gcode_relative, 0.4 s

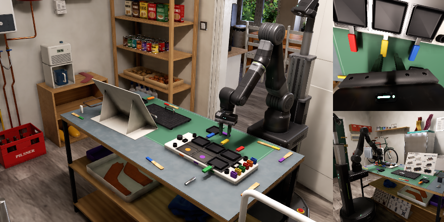R 432 -105 78, 0 0 -100, 24 -97 0, 32. Base. Camera 1712 746 875, -64 -65 -40, -71 70 1

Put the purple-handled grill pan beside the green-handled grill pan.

G91 G1 X-52.8 Y-36.3 Z-5.1 A0.3 B-0.2 C40.3 S40.3
